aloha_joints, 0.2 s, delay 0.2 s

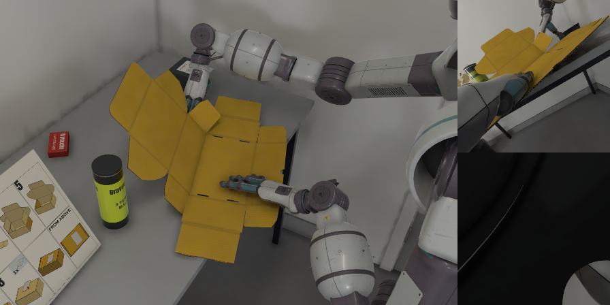R joints 77 20 -27 53 67 -98 -85, 851 -219 842, 1 -7 -100, -14 99 -7, 119, tips -2 -32 139, 35 175 123, 6 190 126. L joints 24 23 -50 125 -34 -73 60, 516 -5 751, 37 -2 -93, -93 -4 -37, 34, tips 65 -130 92, 38 -178 118, 6 -191 124. Torso joints 472. Base. Camera 172 929 1810, 33 -68 -65, -88 -47 4
[0.411, 0.405, -0.880, 2.182, -0.597, -1.271, 1.050, 0.29, 0.065, -0.130, 0.092, 0.038, -0.178, 0.118, 0.006, -0.191, 0.124, 1.350, 0.343, -0.472, 0.925, 1.162, -1.708, -1.485, 1.00, -0.002, -0.032, 0.139, 0.035, 0.175, 0.123, 0.006, 0.190, 0.126, 0.472, 0.000, 0.000, 0.000]

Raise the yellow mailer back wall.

[0.428, 0.396, -0.866, 2.170, -0.500, -1.316, 1.007, 0.14, 0.068, -0.129, 0.092, 0.038, -0.167, 0.130, 0.007, -0.171, 0.143, 1.335, 0.361, -0.463, 0.979, 1.186, -1.748, -1.484, 1.00, -0.002, -0.035, 0.138, 0.038, 0.177, 0.120, 0.007, 0.189, 0.126, 0.471, 0.000, 0.000, 0.000]
